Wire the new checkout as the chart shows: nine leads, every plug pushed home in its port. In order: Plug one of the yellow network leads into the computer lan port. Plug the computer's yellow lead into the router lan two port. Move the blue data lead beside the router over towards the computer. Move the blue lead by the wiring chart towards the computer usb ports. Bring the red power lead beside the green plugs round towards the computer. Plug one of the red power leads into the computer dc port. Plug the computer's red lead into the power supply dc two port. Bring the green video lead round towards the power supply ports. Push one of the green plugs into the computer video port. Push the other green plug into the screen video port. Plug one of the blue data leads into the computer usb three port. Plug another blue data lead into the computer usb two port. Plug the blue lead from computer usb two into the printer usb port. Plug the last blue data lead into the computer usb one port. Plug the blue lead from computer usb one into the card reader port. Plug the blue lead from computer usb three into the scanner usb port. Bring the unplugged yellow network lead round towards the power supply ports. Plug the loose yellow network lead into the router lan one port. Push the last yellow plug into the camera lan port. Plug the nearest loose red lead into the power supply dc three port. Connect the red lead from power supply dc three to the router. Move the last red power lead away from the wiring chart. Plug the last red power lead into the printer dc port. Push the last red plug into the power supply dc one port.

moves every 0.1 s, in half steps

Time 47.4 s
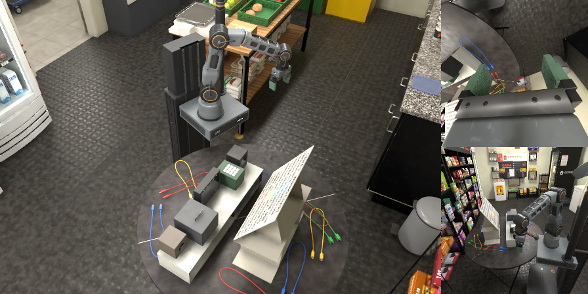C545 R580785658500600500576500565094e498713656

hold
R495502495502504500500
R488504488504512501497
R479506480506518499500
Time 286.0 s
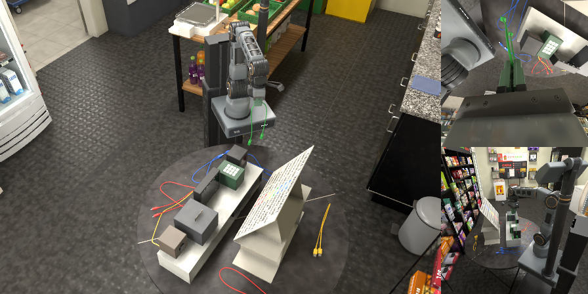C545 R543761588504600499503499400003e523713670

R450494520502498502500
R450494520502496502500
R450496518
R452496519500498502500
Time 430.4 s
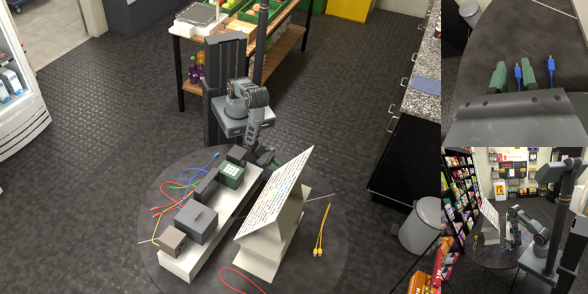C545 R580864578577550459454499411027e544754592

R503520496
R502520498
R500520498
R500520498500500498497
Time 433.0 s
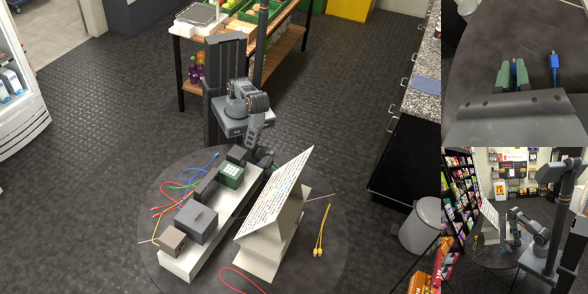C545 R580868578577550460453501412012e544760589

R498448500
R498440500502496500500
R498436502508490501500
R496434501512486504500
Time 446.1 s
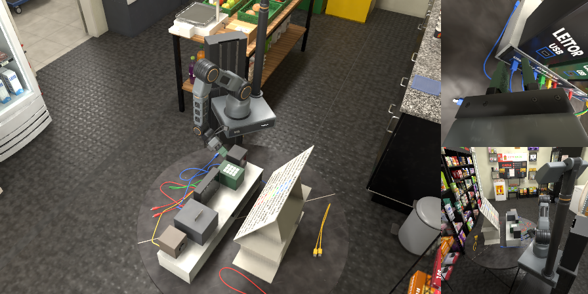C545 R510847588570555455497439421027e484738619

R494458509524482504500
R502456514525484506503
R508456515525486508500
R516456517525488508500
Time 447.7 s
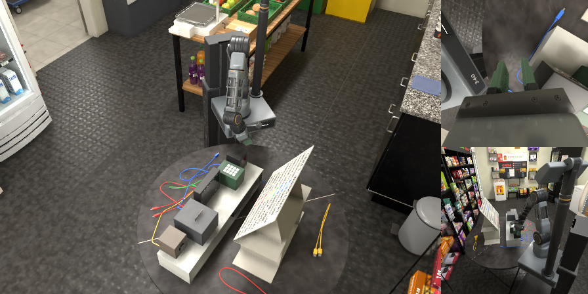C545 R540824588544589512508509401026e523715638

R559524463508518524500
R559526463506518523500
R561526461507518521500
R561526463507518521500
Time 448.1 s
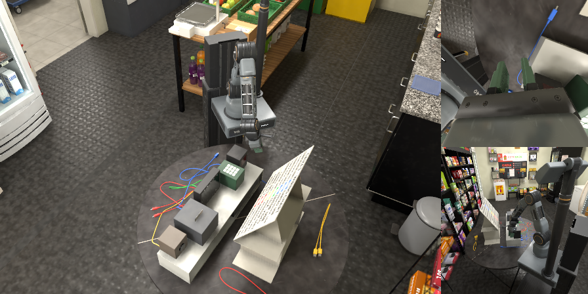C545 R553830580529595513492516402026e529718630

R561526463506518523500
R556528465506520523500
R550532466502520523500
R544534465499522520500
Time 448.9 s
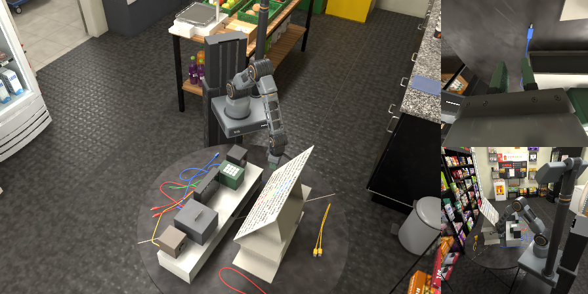C545 R572845565501600506457506410026e547731613

R513542468485522516500
R507550471488520514500
R498558475490518511500
R491554480495514507500
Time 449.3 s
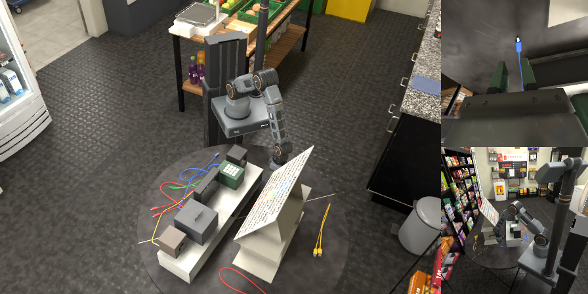C545 R573857558491600498445494417026e553739606

R490546484497510504500
R490538488498506502500
R493528491498504502500
R497514495
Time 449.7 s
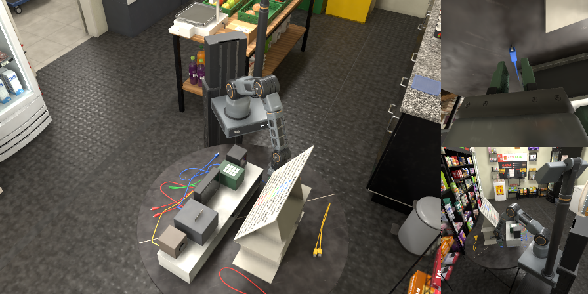C545 R571864556489599498441492420026e554746601

R498504498
hold
hold
hold
R502508500500502500503
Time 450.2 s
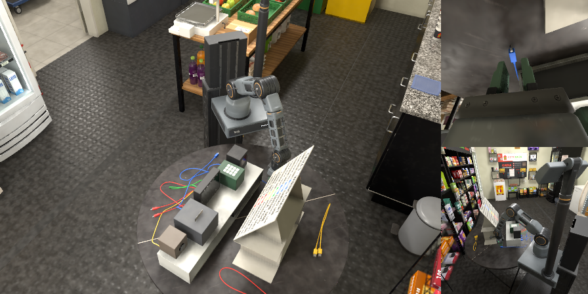C545 R571865556489599498441492420026e554746601

R502518500
R502526500498500500500
R502526500498500500495
R502524500
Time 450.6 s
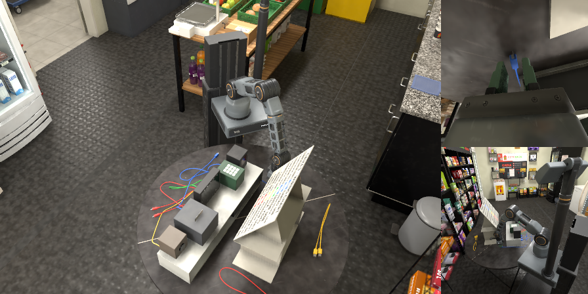C545 R571870556489599497440491420029e556750599

R500522498
R500520498500500500505
R500518500
R500514500
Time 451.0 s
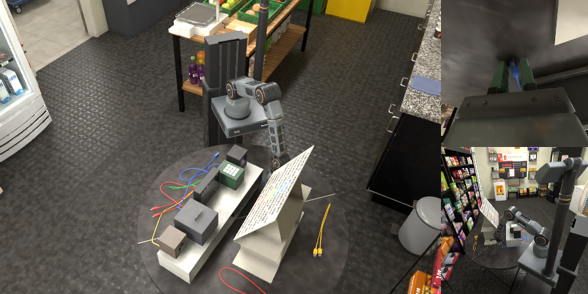C545 R571875555489599497440491420024e557753597

R500510500
R500506500
hold
R500500500500500500503
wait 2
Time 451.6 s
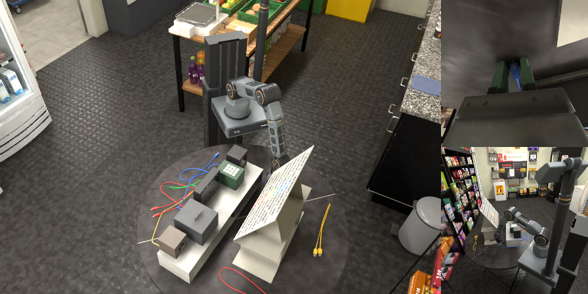C545 R571876556489599497440491420024e557754597

hold
R500498500500500500496
hold
hold
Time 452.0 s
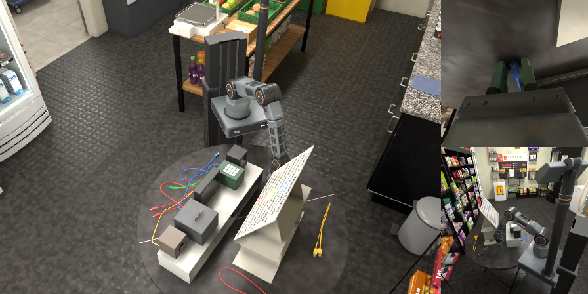C545 R571876556489599497440491420027e557754597

R500500500500500500506
hold
R500500500500500500494
hold
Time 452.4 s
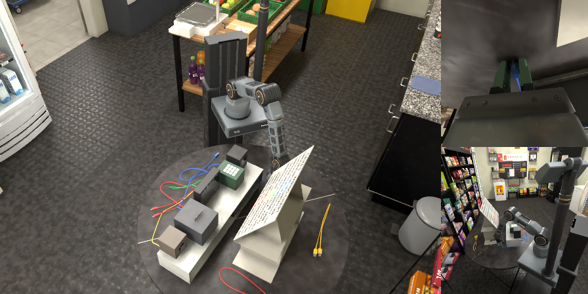C545 R571876556489599497440491420017e557754597

hold
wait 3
R501500506500498500500
R504500511500494498500
R509500518501492496500
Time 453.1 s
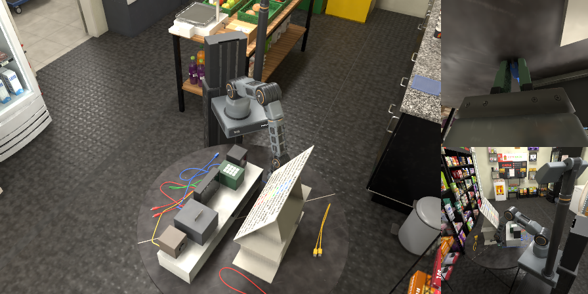C545 R572875557490599497442492419017e557754597

R511502522501490496500
R512502524501490496500
R512502524501488494500
R513500522499486492500
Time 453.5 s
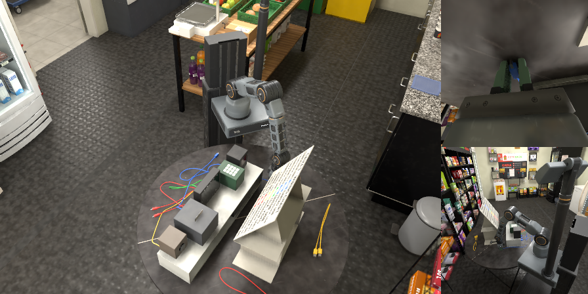C545 R575876562494600497450494414017e558752599

R513500522498488489500
R509500520498488488497
R508498515498488486503
R508498513498488486497
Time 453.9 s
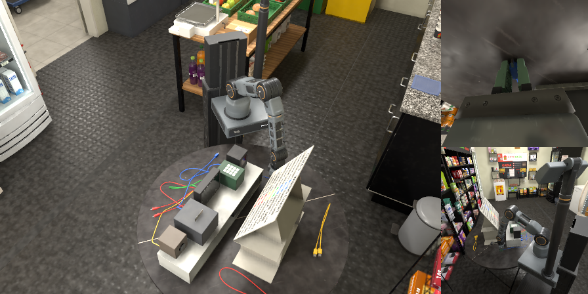C545 R577876566505600494458497409014e558749601

R508500515498488486500
R508500515498490486500
R508498513496488485496
R508498513496488485500
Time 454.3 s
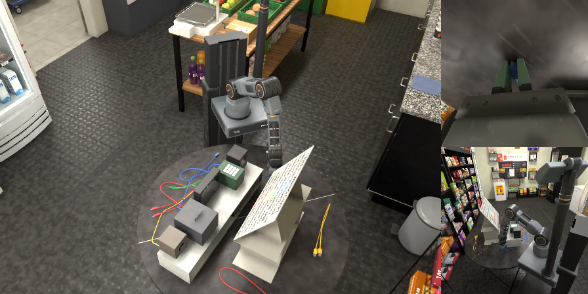C545 R579875570516598493466499406014e557748601

R508498515496490485500
R508498513496492485500
R506498511496492485500
R506498511497494483500
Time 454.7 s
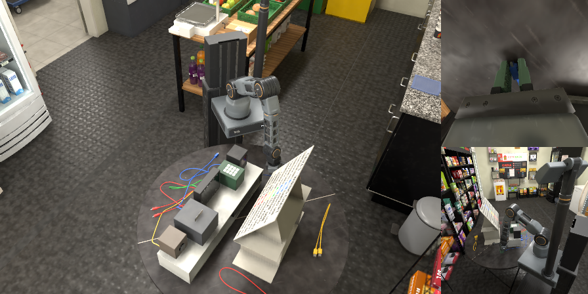C545 R580875573528596492471500404016e555747601

R505498509495496481500
R505498507495498481500
R505498509495498483500
R505498509495498483500
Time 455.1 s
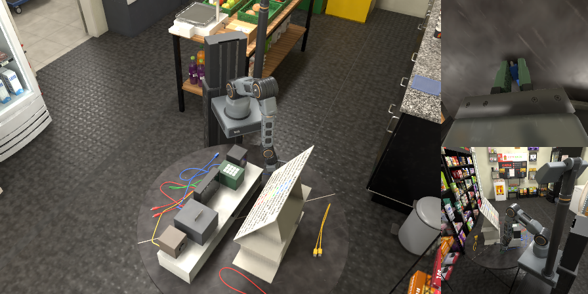C545 R582875575541591488473500404016e553747600

R505496509495498483500
R505498509495498483500
R505498509495498481500
R503496509497500481500
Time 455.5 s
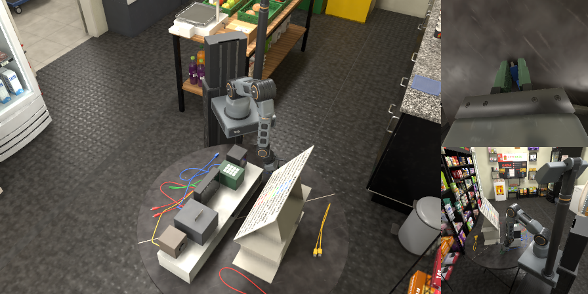C545 R583874577553584485474499403016e551748598

R503496509497502483500
R503498505495502483500
R502498502495504483504
R500498502495506483500
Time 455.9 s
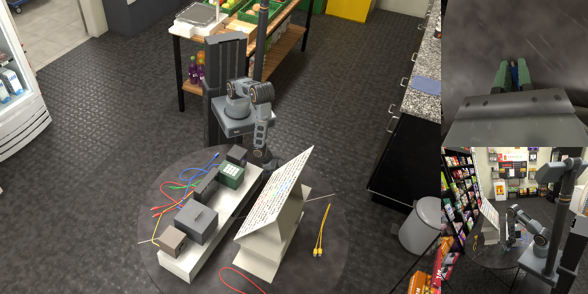C545 R583873577563575480471499404016e549751596

R500498502495506483500
R500500502494506485500
R500498502494506485500
R500498502495506483500
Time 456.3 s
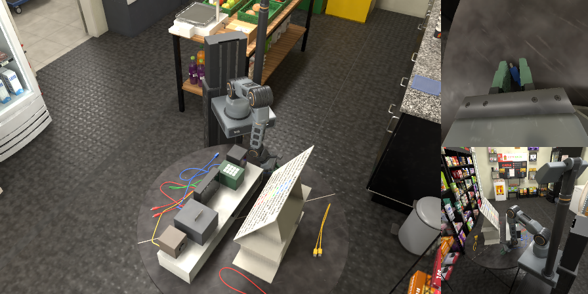C545 R583873578570566474467499406020e548754593

R500500500495506483500
R500500500495506483500
R500498500494506485503
R498498502496506487500
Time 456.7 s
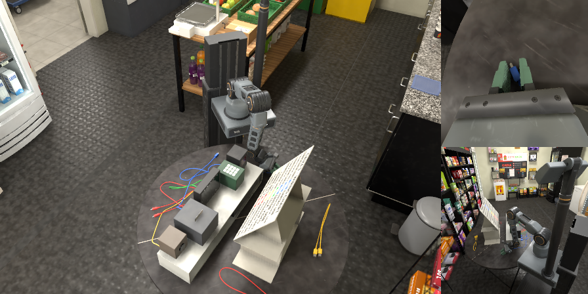C545 R583873578576556468462499407021e546759590

R498498502496504487497
R500498500498504489495
R500498500497504493500
R500500500499502496500
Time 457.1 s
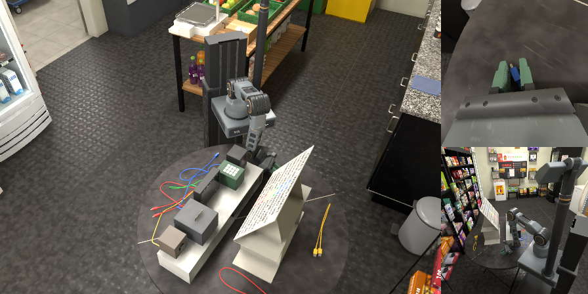C545 R583872578579550465459499409017e545762589

hold
R500500500
hold
hold
hold
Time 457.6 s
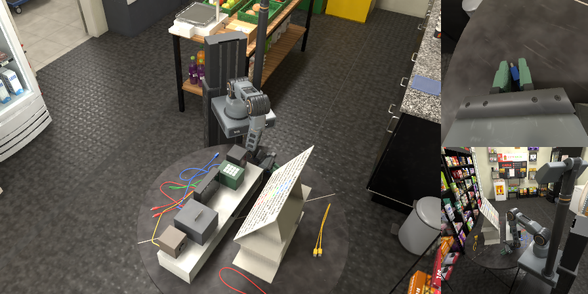C545 R583872578579550465459500409018e545763588

R498500502500498500500
R496500501500496500505
R494500501500496500500
R496500501500494500503
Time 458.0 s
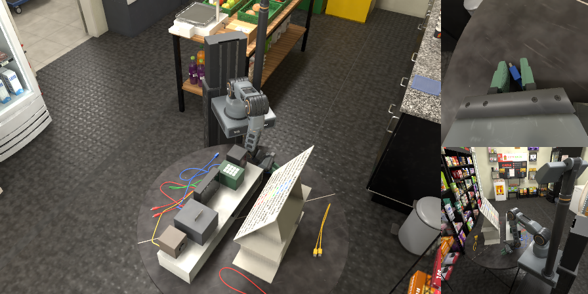C545 R582872579580550467462500408023e544763588

R495500503500494500500
R493500503500496500500
R496500501500496500500
R498500502500496500500
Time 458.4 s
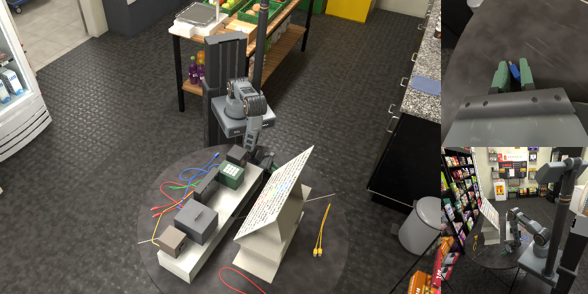C545 R581872579581550470465500406021e542763587

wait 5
R500500500500500500479
hold
hold
hold
hold
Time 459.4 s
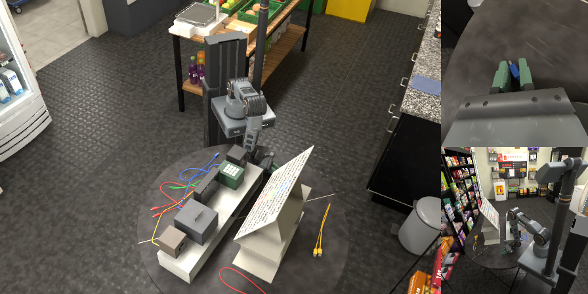C545 R581872579581550470466500406015e542763587

hold
hold
hold
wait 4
R500490500
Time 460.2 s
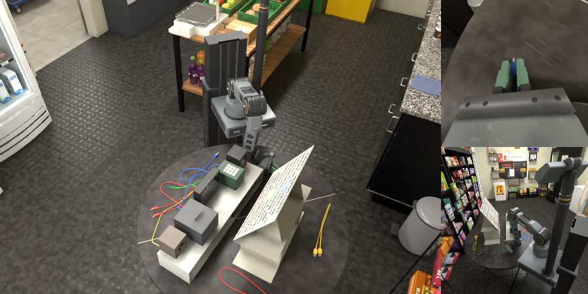C545 R581872579581550470466500406012e542763587

R500476502
R501460504
R501450504500498500500
R499442506502494502500
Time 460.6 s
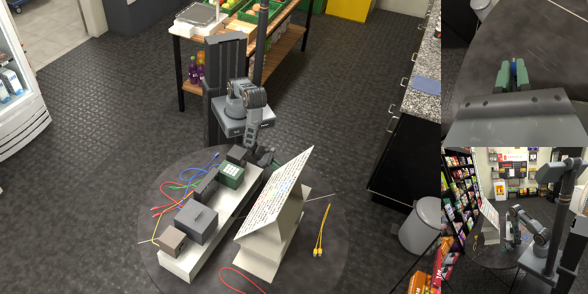C545 R581863580581550471467500406012e541755591

R493438507503490505500
R491438507507486509500
R489438506508482511500
R487438506508478511500
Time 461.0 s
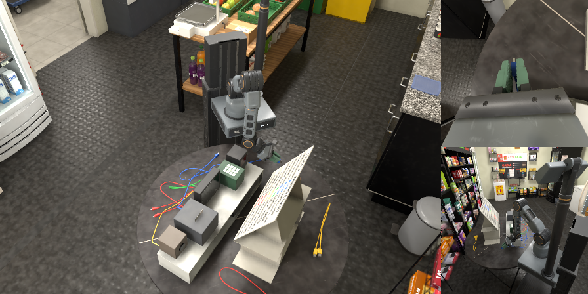C545 R579849582580557483478503402012e537738602

R487440508509478509500
R483440507507478509500
R476442508505478509500
R468446509501478508500
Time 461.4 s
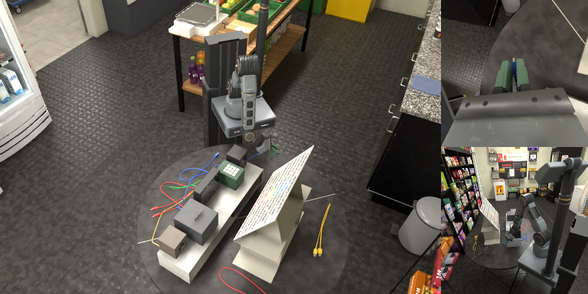C545 R574835584577563499494505400012e532726615

R462450510495476505500
R458458511491476503500
R453466513488478500500
R449472512484478497500
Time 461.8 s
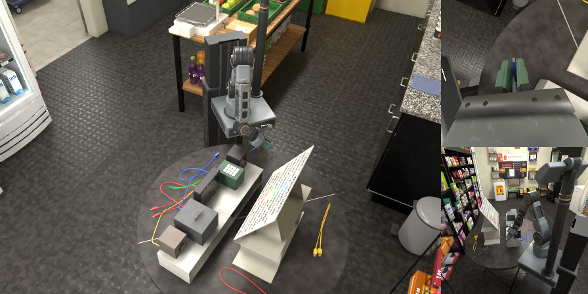C545 R564826586576565507511497401012e527721624

R447474512483478495500
R445474513481478495500
R445474513481478495500
R445474511481476495500
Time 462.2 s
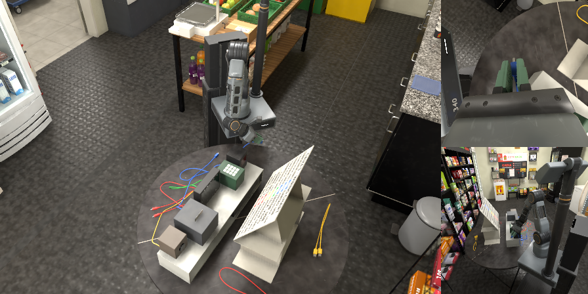C545 R551821589576564510527482405012e522718630

R443474511481478495500
R442478511481480495500
R440482510479484495500
R438490506477490494500
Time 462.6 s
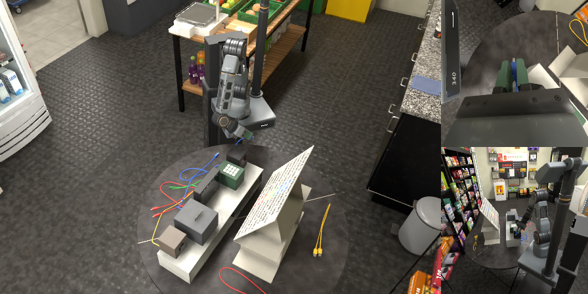C545 R538816592577563509538466414012e518717635

R439496502474496496500
R440504496474504496500
R440508494475512494500
R443512491477516494500
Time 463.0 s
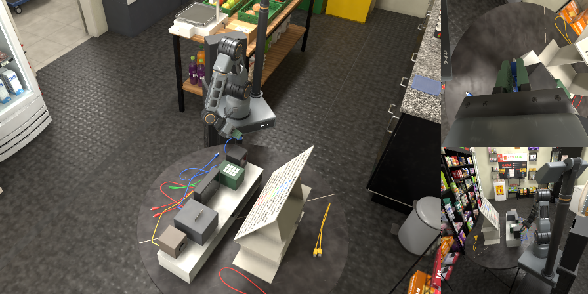C545 R524817591579561493532449420012e512717636

R447516489476518496500
R449518490476520496500
R449516492476520496500
R447514491476518496500
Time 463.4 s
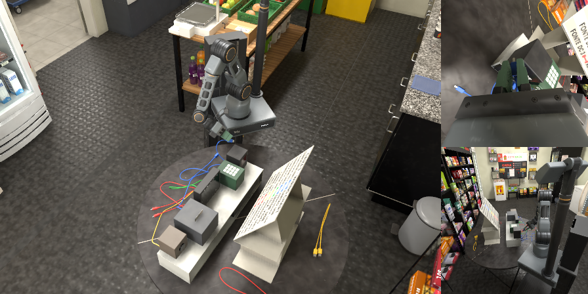C545 R513821589578555471519434427012e504719635

R449516490476518496500
R449518488476518496500
R452518484476518496500
R457520477476518496500
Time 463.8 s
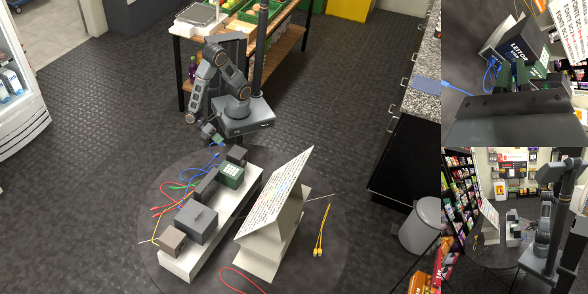C545 R502824586574545451508421439012e494724633

R462522470476518496500
R467524464474516498500
R471526457474516498500
R475528451474516498500
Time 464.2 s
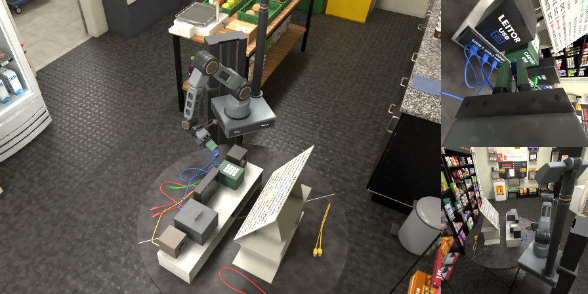C545 R494830578568532434499411455012e484732628

R480530448474516500500
R482528446474516500500
R486526449474514500500
R497524455473514502500
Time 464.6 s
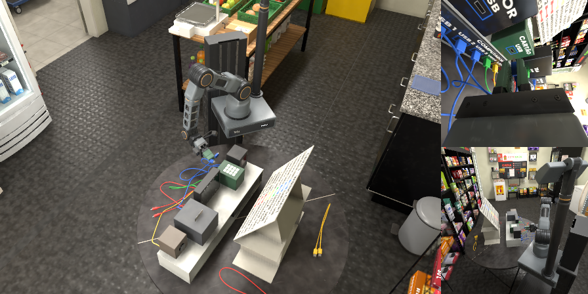C545 R491836566560518422496403475012e477744619

R510520463473516504500
R519516473477514506500
R522514479479512507500
R519510485481510505500
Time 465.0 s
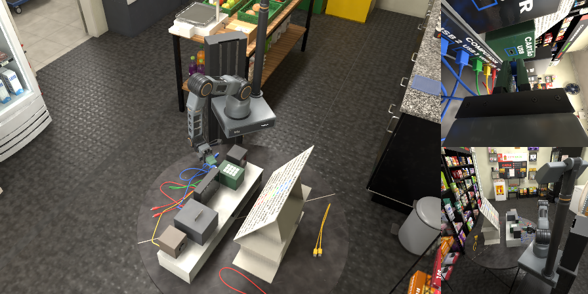C545 R494840560551506414499400493012e476752612

R514508488486508502500
R512506490489506502500
R509504493493504503500
R505502497496502501500
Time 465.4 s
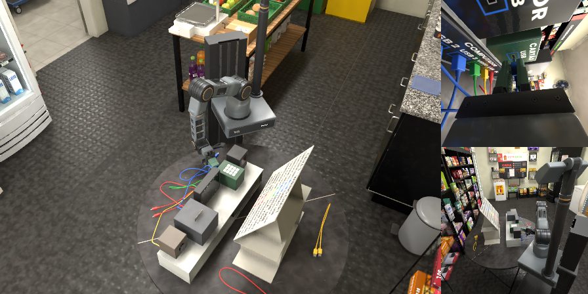C545 R497841559548500412500400500012e477756608

hold
hold
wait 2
R502500498
R505500497500502500500
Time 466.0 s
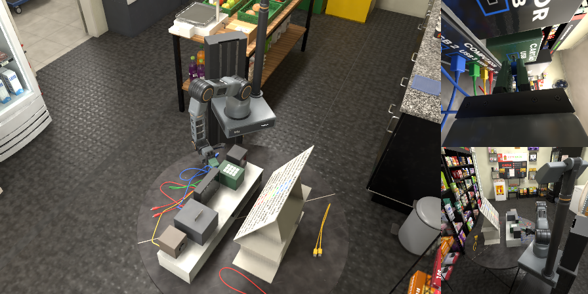C545 R497841558547500412500400501012e478757607

R507502497500504500500
R507502497
hold
R507500497
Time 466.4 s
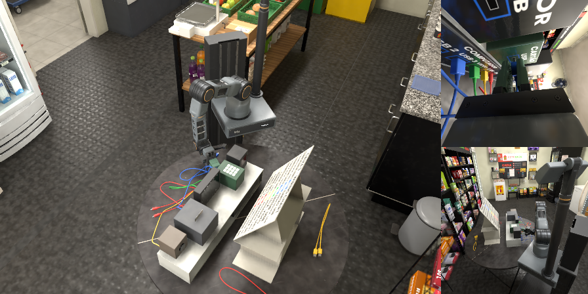C545 R498841558546499411500400501012e479757606

R507500497
R507500495
R509500495
R509500493
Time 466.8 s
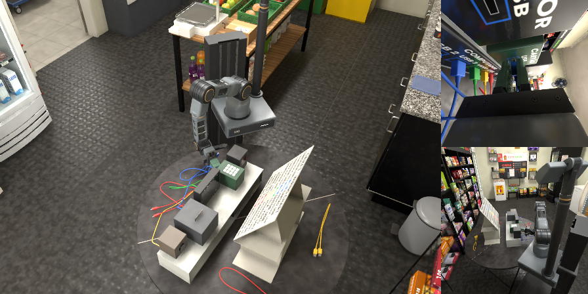C545 R499841557545500411500400501012e479757606

R509500493
R511500492
R514500490
R514500490
